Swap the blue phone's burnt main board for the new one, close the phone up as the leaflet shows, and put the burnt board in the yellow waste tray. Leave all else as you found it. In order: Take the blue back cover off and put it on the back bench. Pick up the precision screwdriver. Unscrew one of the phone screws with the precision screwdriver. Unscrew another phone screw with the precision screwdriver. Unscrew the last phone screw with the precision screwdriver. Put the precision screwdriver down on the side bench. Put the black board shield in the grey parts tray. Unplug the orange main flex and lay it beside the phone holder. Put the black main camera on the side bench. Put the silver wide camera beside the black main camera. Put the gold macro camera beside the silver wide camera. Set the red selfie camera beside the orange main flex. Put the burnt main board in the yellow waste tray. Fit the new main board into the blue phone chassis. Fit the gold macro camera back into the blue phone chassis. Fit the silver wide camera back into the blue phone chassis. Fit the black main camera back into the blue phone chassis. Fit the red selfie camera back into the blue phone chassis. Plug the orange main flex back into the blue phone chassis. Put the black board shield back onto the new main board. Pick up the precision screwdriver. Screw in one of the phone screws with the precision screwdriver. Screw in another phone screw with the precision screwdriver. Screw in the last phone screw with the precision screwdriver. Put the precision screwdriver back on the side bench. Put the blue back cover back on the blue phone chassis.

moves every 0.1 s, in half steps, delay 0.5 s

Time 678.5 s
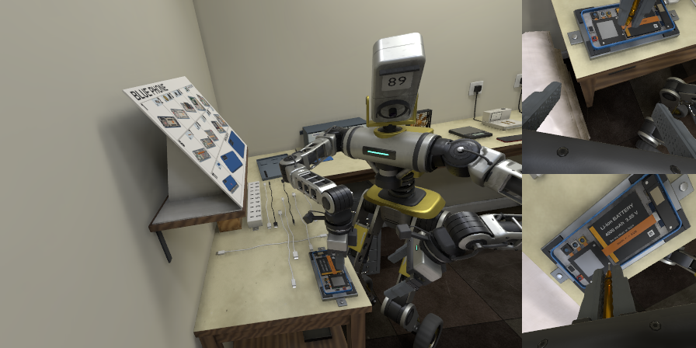C524 R532640386500600500506500600009e511591455 L558638370446579529547500588110e659604355

R501500502500396500500
R498500501500394500500
R500500500500394500500
R500500500500394500500
R500500500500394500500
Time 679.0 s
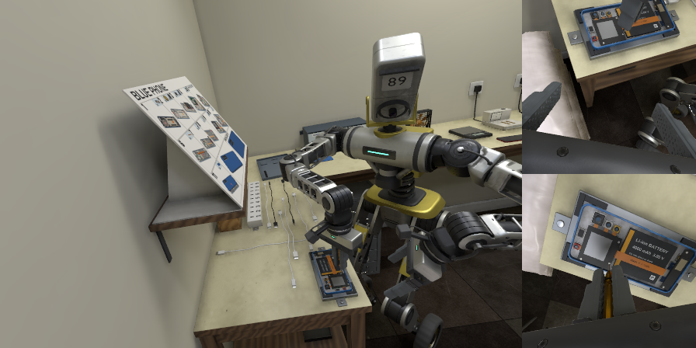C524 R532640387500600500425500566009e511590455 L558638370446579529547500588110e659604355

R500500500500396500500
R500500500500396500500
R500500500500394500500
R500500500500394500500
R500500500500394500500
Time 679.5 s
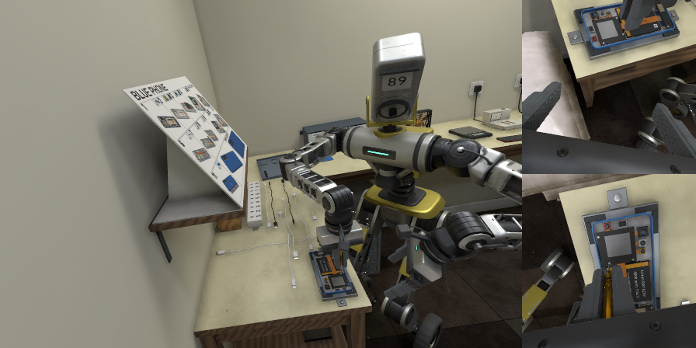C524 R532640387500600500405500470009e511589455 L558638370446579529547500588110e659604355

R500500500500402500500
R500500500500440500500
R500500500500480500500
hold
hold
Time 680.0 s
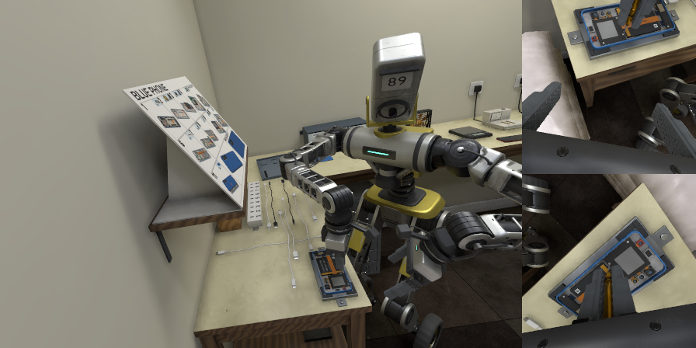C524 R532640386500600500475500403009e511589456 L558638370446579529547500588110e659604355

R497500499
hold
hold
hold
hold
R502500499
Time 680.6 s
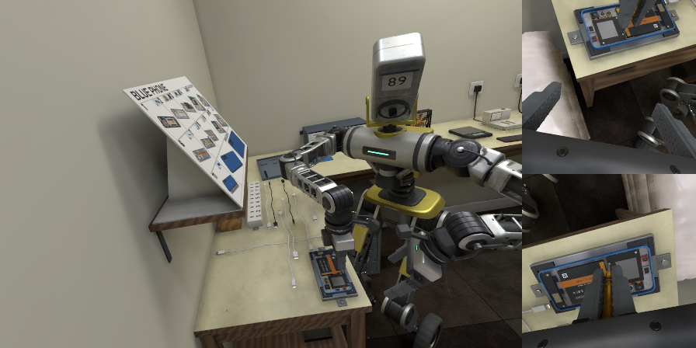C524 R531640386500600500501500400009e511589456 L558638370446579529547500588110e659604355

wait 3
R500502500
hold
R500504500
R500506500500508500500
R500506500500544500500
R500506500500584500500
R502506499500604500500
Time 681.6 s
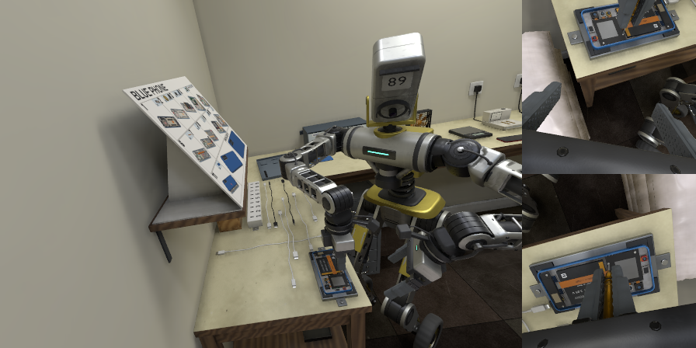C524 R532641386500600500501500400009e511589455 L558638370446579529547500588110e659604355

R502506499500608500500
R500508500499606498500
R500508500499602498500e498514501 Le500498500
R500508500500578500500
R500508500500550500500
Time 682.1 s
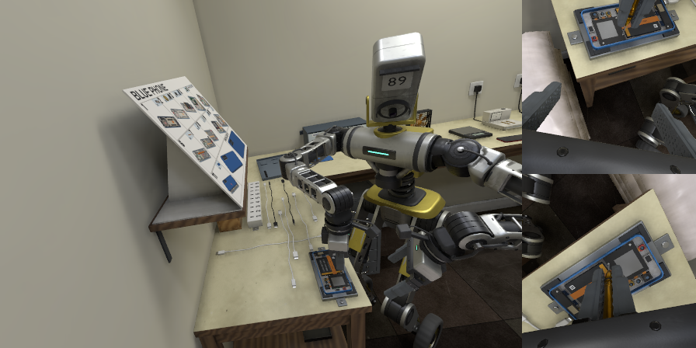C524 R532641386499600500450500414009e511589455 L558638370446579529547500588110e659604355

R500508500500540500500
R502508499500538500500
R502508499500536500500
R500508500499536498500
R500508500499538498500
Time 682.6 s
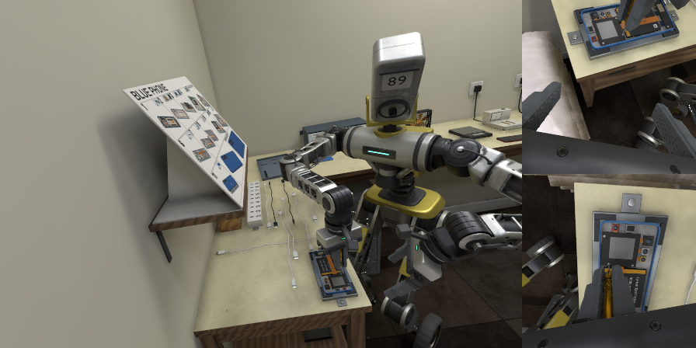C524 R531641386500600500403500475009e511590455 L558638370446579529547500588110e659604355

R500508500500538500500
R502508499500536500500
R501506497500536500500
R501508497500536500500
R502508499499536498500
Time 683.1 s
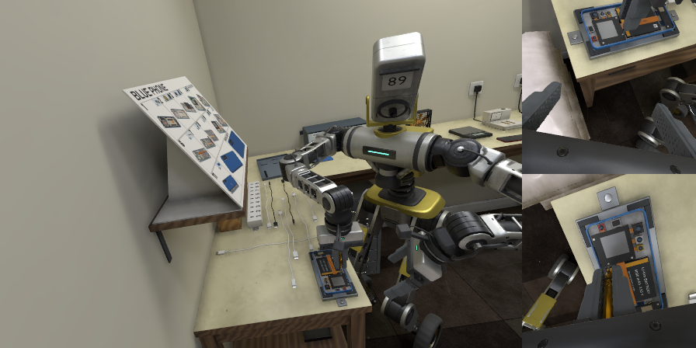C524 R531641387500600500401500510009e511590456 L558638370446579529547500588110e659604355

R502508499499538498500
R502508499500538500500
R502508499500536500500
R502506499499536498500
R502506499499536498500
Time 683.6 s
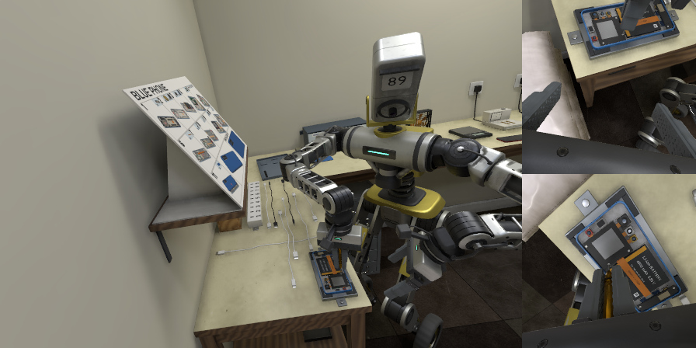C524 R532641386500600500410500543009e511590455 L558638370446579529547500588110e659604355

R502506499500536500500
R502506499500538500500
R502506499499536498500
R500506500499526498500
R500506500500516500500
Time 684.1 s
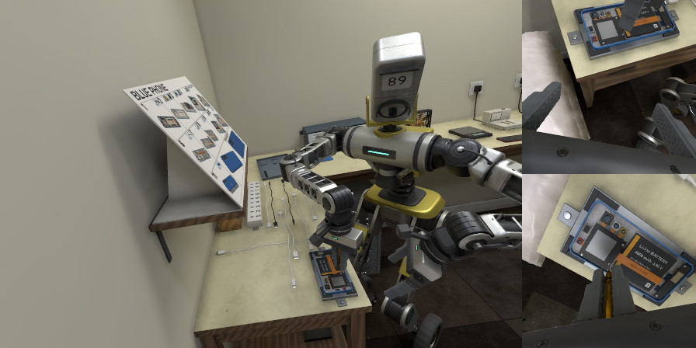C524 R532641386500600500430500572009e511591455 L558638370446579529547500588110e659604355

R500506500502514499500
R500506500502514499500
R500508500500512500500
R500508500500512500500
R500508500500512500500
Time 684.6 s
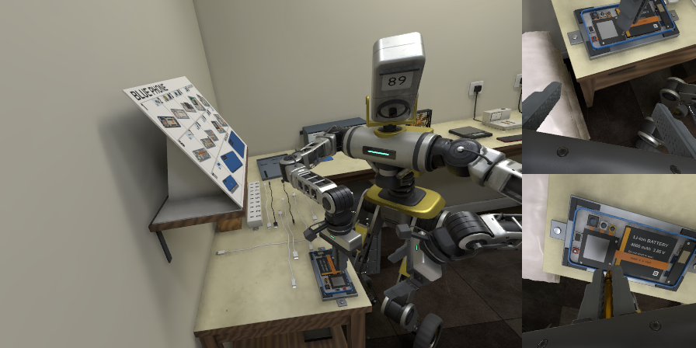C524 R532641386500600499452501588009e511591455 L558638370446579529547500588110e659604355

R500508500500512500500
R500500500500496500500
hold
hold
hold
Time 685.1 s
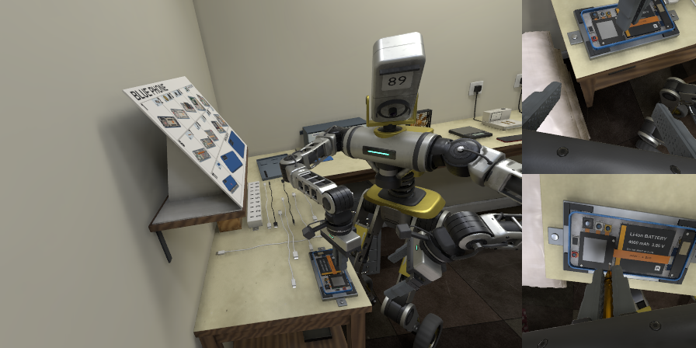C524 R532641386500600499462500593009e511591455 L558638370446579529547500588110e659604355

hold
R500498500500486500500
R500496500500470500500
R497496499500464500500
R497498499500464500500
R497498499500464500500
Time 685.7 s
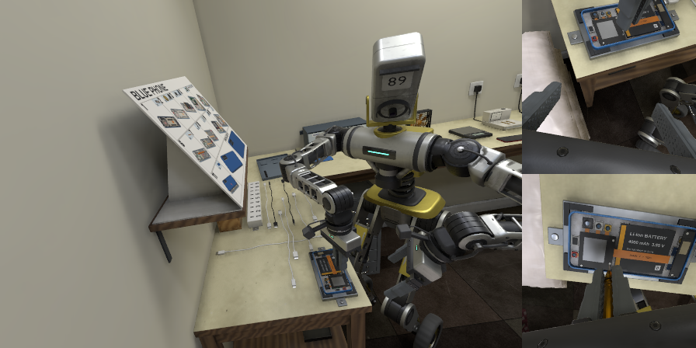C524 R532641386500600499461500592009e511591455 L558638370446579529547500588110e659604355

R496498500500464500500
R493500499500464500500
R491500500500464500500
R491498500500466500500
R491498500500466500500
